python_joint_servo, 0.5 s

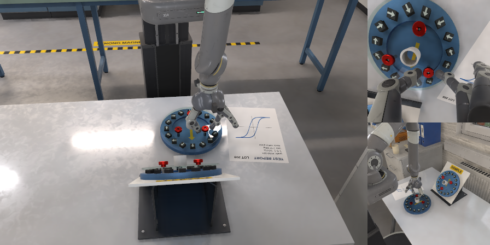R joints -11 56 1 132 9 -9 -90, 379 69 797, 0 0 -100, -13 99 0, 32, tips 0 -29 176, 30 110 168, 0 26 178, -30 108 169. Torso joints 899. Base. Camera 1176 -184 1600, -71 15 -69, 20 98 1
arm.servo_j([-0.194, 0.980, 0.019, 2.304, 0.163, -0.163, -1.576])
arm.gripper.move(0.032)
arm.move_thumb(0.000, -0.029, 0.176)
arm.move_index(0.030, 0.110, 0.168)
arm.move_middle(0.000, 0.026, 0.178)
arm.move_ring(-0.030, 0.108, 0.169)
torso.move(0.899)
base.move(0.000, 0.000, 0.000)

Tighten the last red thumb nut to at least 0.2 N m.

arm.servo_j([-0.264, 0.979, -0.042, 2.311, -0.174, -0.183, -2.017])
arm.gripper.move(0.034)
arm.move_index(0.030, 0.125, 0.157)
arm.move_middle(0.000, 0.027, 0.178)
arm.move_ring(-0.030, 0.123, 0.158)
